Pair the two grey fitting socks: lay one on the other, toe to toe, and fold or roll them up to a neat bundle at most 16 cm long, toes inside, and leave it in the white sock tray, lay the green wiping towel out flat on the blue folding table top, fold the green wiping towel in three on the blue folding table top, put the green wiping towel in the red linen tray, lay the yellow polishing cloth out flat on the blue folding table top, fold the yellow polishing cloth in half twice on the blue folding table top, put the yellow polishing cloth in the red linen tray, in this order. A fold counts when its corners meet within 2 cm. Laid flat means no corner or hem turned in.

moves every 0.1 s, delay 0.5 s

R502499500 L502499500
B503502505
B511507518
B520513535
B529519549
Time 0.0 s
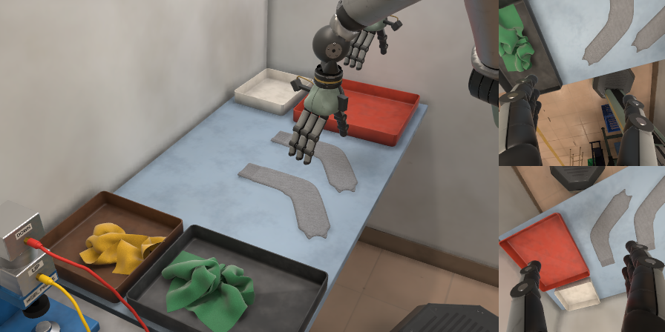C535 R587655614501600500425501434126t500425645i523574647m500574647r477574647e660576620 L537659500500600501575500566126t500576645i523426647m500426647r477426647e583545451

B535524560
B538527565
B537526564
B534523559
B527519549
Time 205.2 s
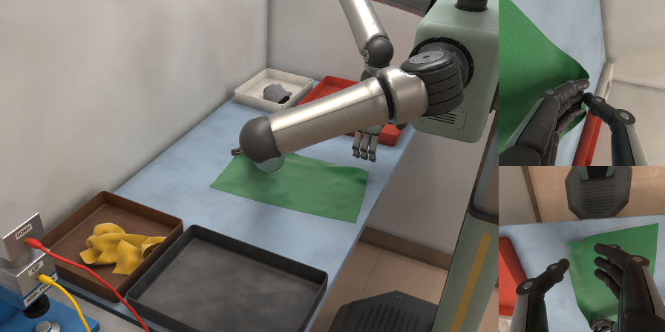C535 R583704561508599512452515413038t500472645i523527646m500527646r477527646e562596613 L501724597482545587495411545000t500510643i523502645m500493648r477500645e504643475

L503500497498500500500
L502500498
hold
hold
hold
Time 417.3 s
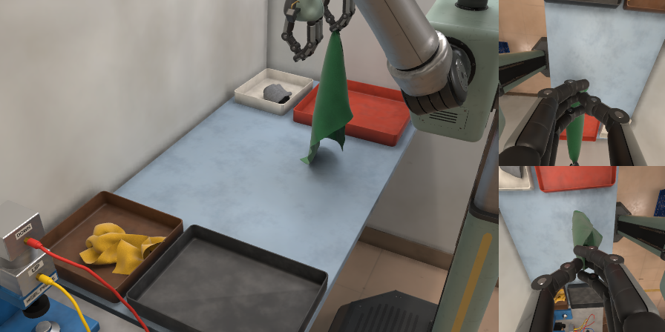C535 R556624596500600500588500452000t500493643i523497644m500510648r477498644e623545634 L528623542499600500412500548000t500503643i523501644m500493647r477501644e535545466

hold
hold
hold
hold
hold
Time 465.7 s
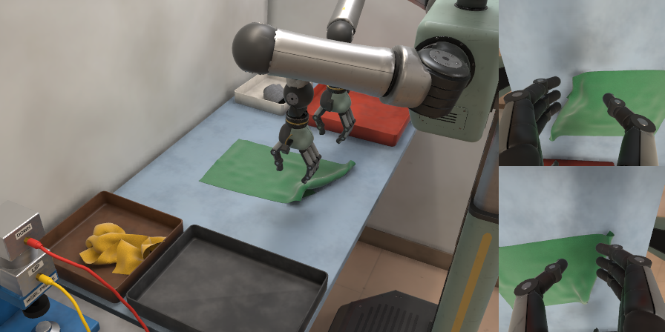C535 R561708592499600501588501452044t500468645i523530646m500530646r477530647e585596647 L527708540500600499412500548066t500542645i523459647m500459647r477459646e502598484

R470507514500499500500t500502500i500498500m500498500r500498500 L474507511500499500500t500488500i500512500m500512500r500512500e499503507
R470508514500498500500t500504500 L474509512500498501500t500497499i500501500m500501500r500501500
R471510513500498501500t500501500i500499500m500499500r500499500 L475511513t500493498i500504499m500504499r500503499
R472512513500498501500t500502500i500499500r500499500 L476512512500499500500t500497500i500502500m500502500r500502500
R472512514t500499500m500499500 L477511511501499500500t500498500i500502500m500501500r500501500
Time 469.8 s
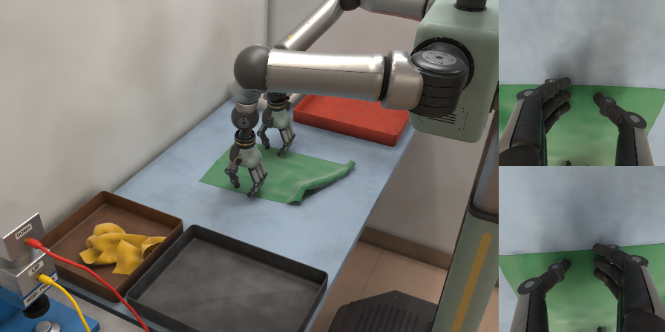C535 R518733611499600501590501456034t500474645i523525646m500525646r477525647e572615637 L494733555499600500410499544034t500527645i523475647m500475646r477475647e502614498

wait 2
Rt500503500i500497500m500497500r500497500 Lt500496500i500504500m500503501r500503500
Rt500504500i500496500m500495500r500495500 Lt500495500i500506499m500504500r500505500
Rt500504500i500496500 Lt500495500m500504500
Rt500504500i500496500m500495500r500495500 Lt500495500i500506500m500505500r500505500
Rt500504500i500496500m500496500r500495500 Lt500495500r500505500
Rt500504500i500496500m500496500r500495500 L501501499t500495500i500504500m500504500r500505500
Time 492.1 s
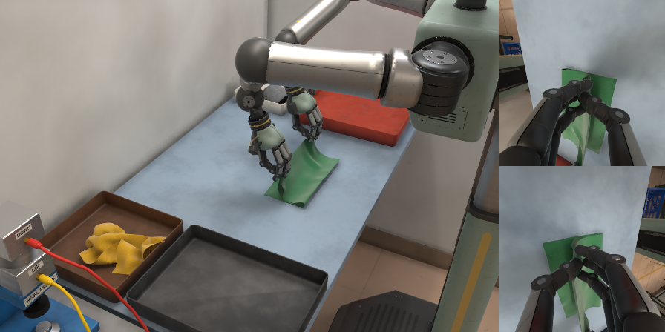C535 R548715601534592482581462455000t500491645i523499645m500509647r477498645e579609644 L519714548534592481419539545000t500506645i523506644m500489648r477502645e502610498

R512488494503500505500e508489506 L512488493503500505500
R513488493502500505500 L512489493502500505500
R514488493502500505500 L513489493502500505500
R515490493503500505500 L513490493503500505500
R513491493503500504500 L514490493503500504500
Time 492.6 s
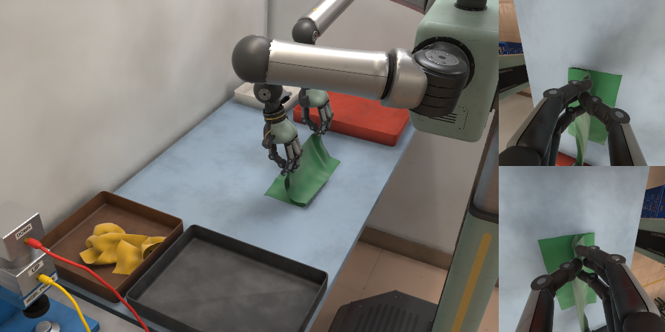C535 R553708598523596488584473453000t500491645i523499645m500509647r477498645e585604650 L525708545524596486416527547000t500506645i523506644m500489648r477502645e501605489

R513492493502500503500 L514491493502500503500
R514492493502500503500 L514491492501500503500
R515492492501500503500 L514492492501500503500
R515493492501500503500 L515493492501500503500
R515495493501500502500 L515494492501500502500
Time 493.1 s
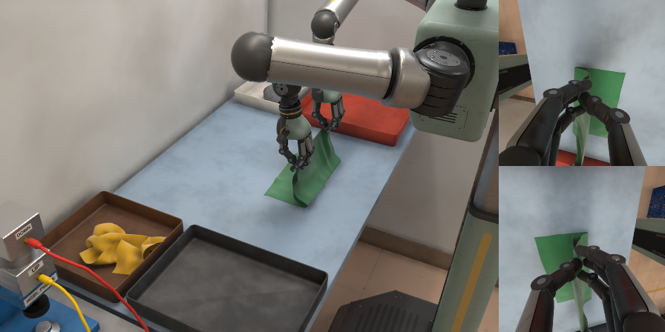C535 R560703594514599492586484452000t500491645i523499645m500509647r477498645e589599652 L532702541515599492414517548000t500506645i523506644m500489648r477502645e501602484

R515497493 L515496492
R515498492 L515497493
R514501492e497499497 L514501493
R511504494 L511505494
R504508497 L504508498
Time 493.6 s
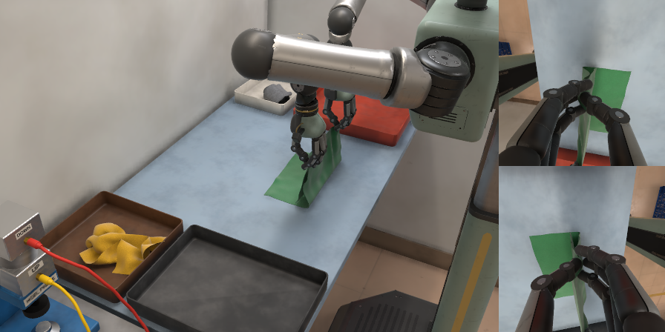C535 R567699590509599495587490452000t500491645i523499645m500509647r477498645e591597653 L539698537509599494413511548000t500506644i523506644m500489648r477502645e501600482

R496510501 L496510503e500504504
R490508505 L490509506
R488505507500500499500 L487505507500499499500
R487504507499500498500 L487504507499499498500
R487504506499500498500 L487503506499500497500
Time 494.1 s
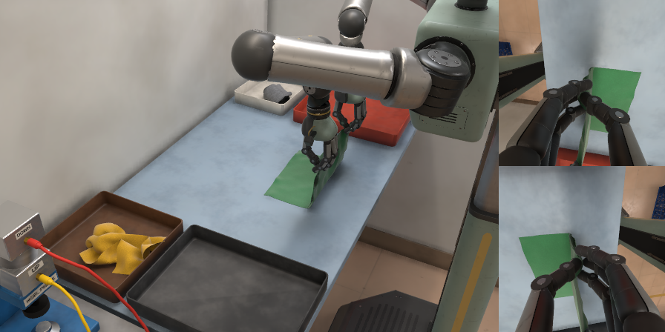C535 R573701587509599495587490452000t500491645i523499645m500509647r477498645e590598652 L544700534509599494413511548000t500506644i523506644m500489648r477502645e501601483

R490503505499500498500 L489503506499501498500
R493502504 L493502504499500499500
R497501502499500499500 L497501502
hold
hold
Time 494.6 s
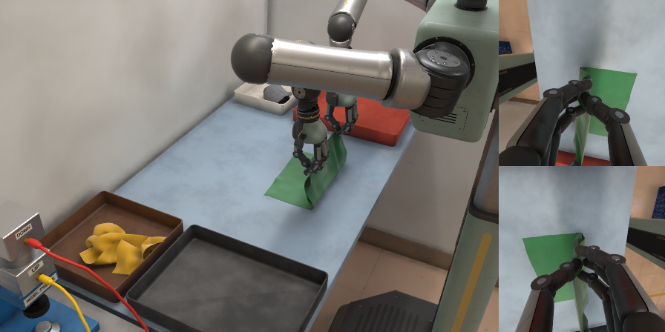C535 R566705591512599494587487452000t500491645i523499645m500509647r477498645e590601652 L537704538512599493413514547000t500506644i523506644m500489648r477502645e501603483

hold
hold
R500499500
L500499501
hold
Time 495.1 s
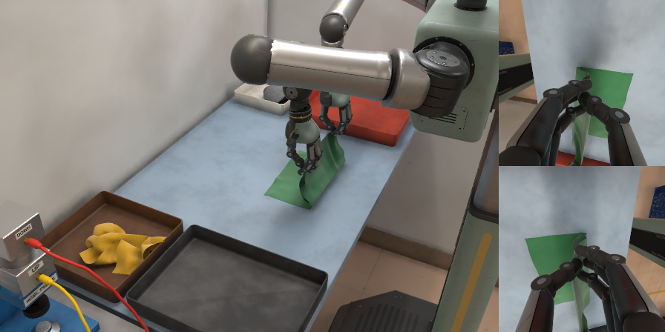C535 R564705592514599492586484452000t500491645i523499645m500509647r477498645e590602652 L535705539513599492413516547000t500506644i523506644m500489648r477502645e501603484

R500500499
hold
hold
R501499500
hold
hold
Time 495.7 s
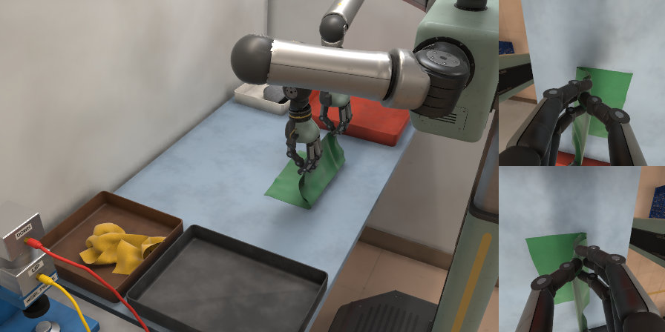C535 R564705592513599493586485452000t500491645i523499645m500509647r477497645e589602652 L535704540513599492413516547000t500506644i523506644m500489648r477502645e501603484

hold
hold
hold
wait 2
R499498500 L499500500500500499500
R497496502 L497500500
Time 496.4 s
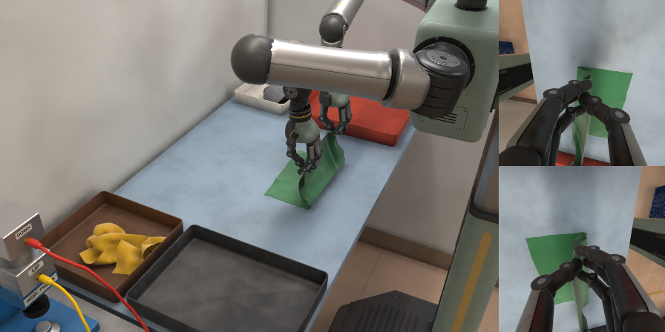C535 R564705592513599493586485452000t500491645i523499645m500509647r477497645e589602652 L535704540513599492413516547000t500506644i523506644m500489648r477502645e501603484

R494495504500499499500 L494500501499501499500
R492495505499499498500 L492500502499501498500
R491496505499500498500 L492500503499500498500
R491497506499500497500 L492501504499500498500
R490499506499500497500 L491502504499500497500
R490500506499500497500 L490502504499500497500
R493501504499500498500 L492502503499500498500
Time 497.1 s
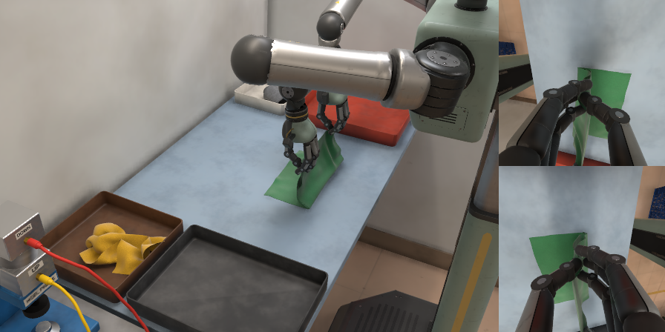C535 R561704594515599492587483453000t500491645i523499645m500509647r477497645e589600652 L532705541516598491414518548000t500506644i523506644m500489648r477502645e501604484

R495501503499500499500 L496502502499500499500
hold
hold
hold
L501499499500500500500
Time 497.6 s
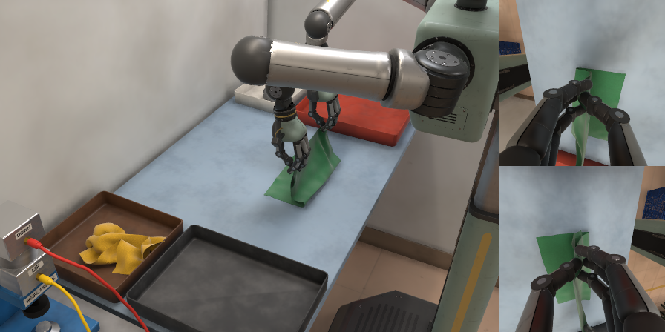C535 R555704597520597489586477454000t500491645i523499645m500509647r477497645e588601651 L527706543521597488415524547000t500506644i523506644m500489648r477502645e501605486

hold
hold
R503498499 L502497498500500501500
R505495497501500501500 L504494497
R508492495502501502500e502492500 L507490496501500503500
R510491494502501503500 L511488495502500504500
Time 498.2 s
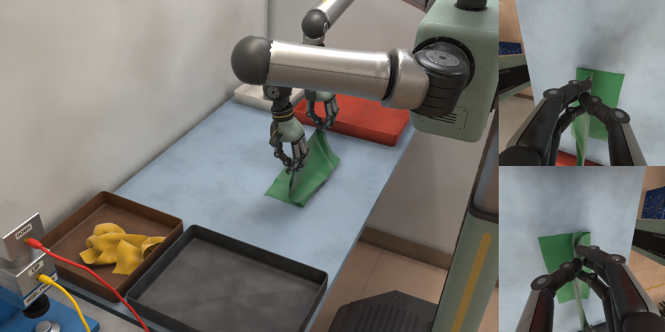C535 R555704597520597489586477454000t500491645i523499645m500509647r477497645e588601651 L527706543521597488415524547000t500506644i523506644m500489648r477502645e501605487

R512491493502500504500 L512488494502500503500e501491495
R513492492502500504500 L512490494501500503500
R513493492502500503500 L513492494501499503500
R513494493501500502500 L514493493501500503500
R514495493501500502500 L514494492502500502500e502490498
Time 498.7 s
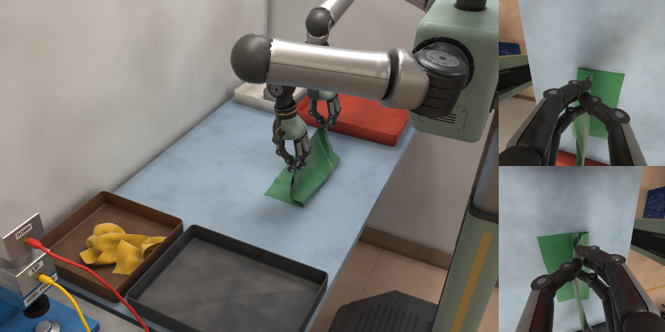C535 R558701595518598491586480453000t500491645i523499645m500509647r477497645e589598651 L530703542517598490414520548000t500506644i523506644m500489648r477502645e501603485

R514496493501500502500 L515495493502500502500e503485500
R515496492501500502500 L514497492501500502500
R515497493 L514498492
R514498493501500501500 L515498492500500501500
R513500493 L514500493
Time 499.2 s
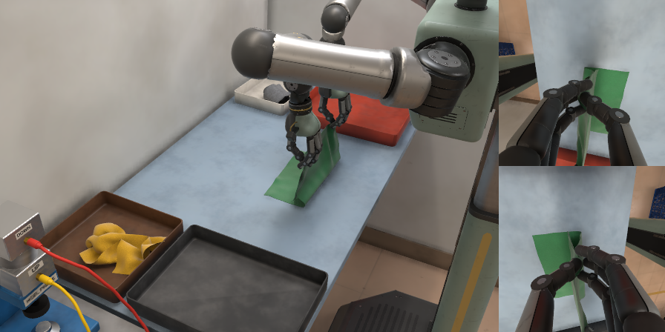C535 R564698592512599494587487452000t500491645i523499645m500509647r477497645e591596652 L536699538512599492413514548000t500506644i523506644m500489648r477502645e501598483

R508504495 L509505496501500501500
R502508499 L503509499
R495509503 L496510501e499504502
R490507506 L491508504
R488506507 L488505506499500499500
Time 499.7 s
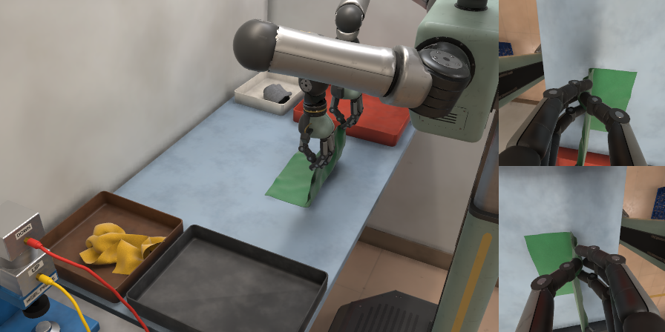C535 R571697588509599496587490452000t500491645i523499645m500509647r477497645e591596652 L543698535509599493413511548000t500506644i523506644m500489648r477502645e502596483

R489505507499500499500 L488505505499500498500
R489504506498500498500 L489505505499500497500
R488505506498500497500 L489505506499500497500
R488507506498500496500 L489506506498500497500
R489508506498500496500 L489507505498500496500
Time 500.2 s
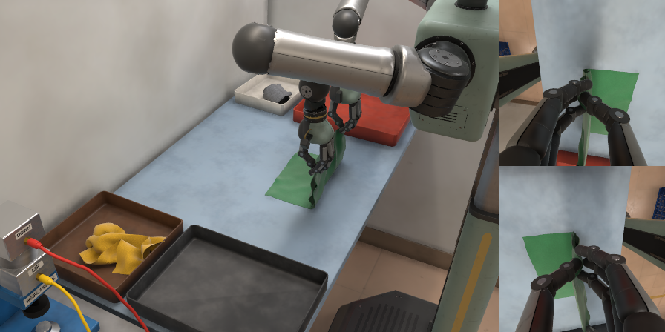C535 R568701590510599496587489452000t500491645i523499645m500509647r477497645e590599652 L541703536510599494413512548000t500506644i523506644m500489648r477502645e501598485

R490510505498500496500 L490508505498500496500
R491510504498500496500 L492509504498500496500
R494509503499500497500 L495508503498500497500
R496506502499500498500 L497506501499500498500
R499503501
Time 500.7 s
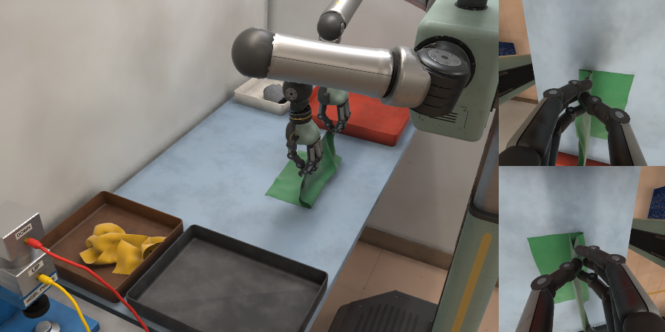C535 R561705593516598492586482453000t500491645i523499645m500509647r477497645e589602652 L534706539516598490414519548000t500506644i523506644m500489648r477502645e501601485

L501500500
hold
hold
hold
hold
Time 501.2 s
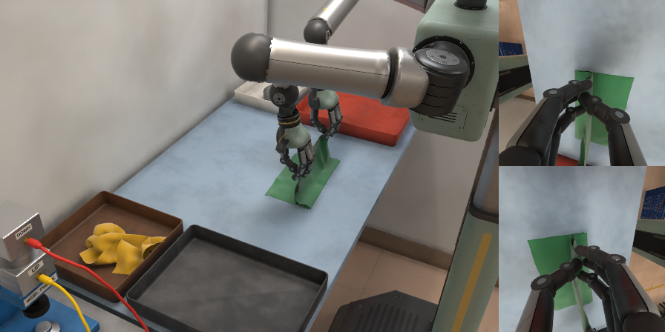C535 R558709595522597489585476454000t500491645i523499645m500509647r477497645e586605651 L531710541521597488415525547000t500506644i523506644m500489648r477502645e501604488

R498502501500501499500 L499502500499500499500
R496505502499501498500 L497504502498500498500
R494508504498500497500 L494507504498499496500
R491510506497500496500 L491509505498499495500
R490511506497500495500e490506491 L490510505497500495500
R491510506498500495500 L491510505497500495500e502507516
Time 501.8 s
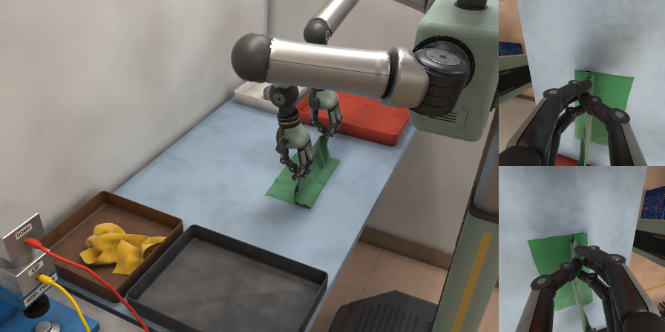C535 R558710595522597489585476453000t500491645i523499645m500509647r477497645e586605651 L531710541522597487415525547000t500506644i523506644m500489648r477502645e501604488

R491509507498500495500 L491510505497500495500
R491510506497500495500 L491510506497500495500
R490511505497500494500 L491511505497500495500
R490511505497500494500 L490511505497500494500
R490511505497501494500 L491510504497500494500
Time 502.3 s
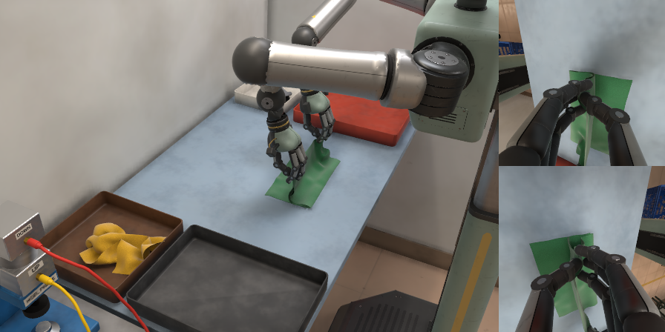C535 R553715598530594484582467454000t500491645i523499645m500509647r477497645e582608647 L526715544530594482418535545000t500506644i523506644m500489648r477502645e502608494

R491511505497501494500 L492510503497500494500
R491510505497500494500 L492509503497500494500
R491509505496500493500 L491510504496500494500
R490510506496500493500 L490509505496500494500
R490510506497500494500 L490509506496500494500
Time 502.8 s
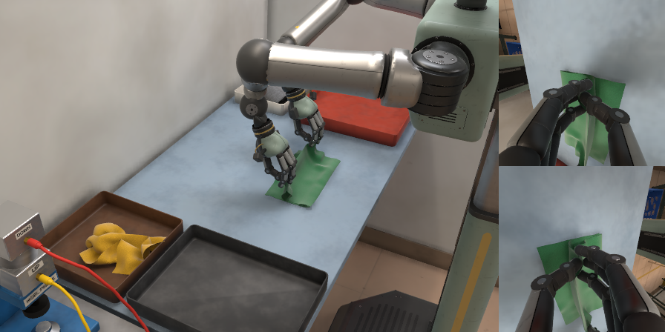C535 R547721601540589478578455456000t500491645i523499645m500509647r477497645e575614641 L521721547540588477422547542000t500506644i523506644m500489648r477502645e504614504

R492508505498500495500 L492507504497500495500
R495504503499500497500 L495505503499500497500
R498501501 L498502501
L501500500500500500500
R502499499500500500500 L502499499
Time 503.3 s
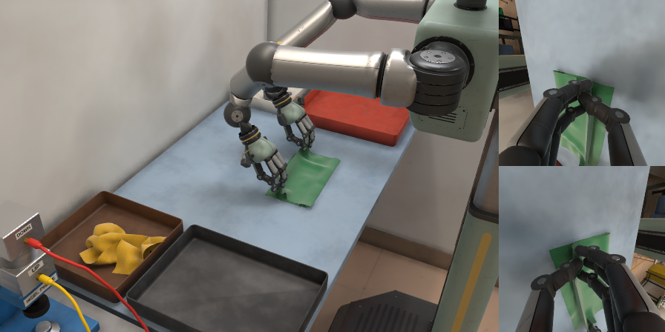C535 R542727605551581472571442460000t500491645i523499645m500509647r477497645e566621627 L516727550551581471429559539000t500506644i523506644m500489648r477502645e510621519

hold
hold
hold
hold
R503499499 L502498498
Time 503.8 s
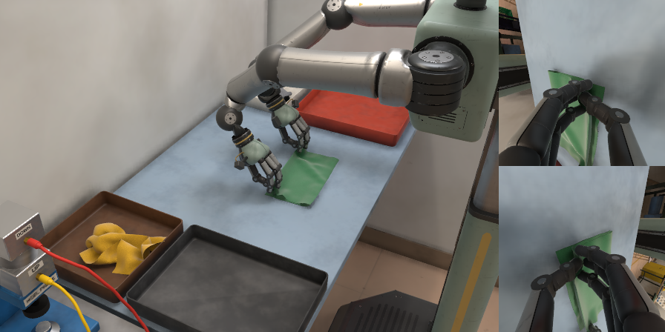C535 R540728606553580471569440461000t500491645i523499645m500509647r477497645e563624621 L514728551553579470431561538000t500506644i523506644m500489648r477502645e514624525

R504499499
L502499498
hold
hold
hold
Rt500509496i500501500m500493497r500500499 Lt500492495i500497500m500510496r500500499
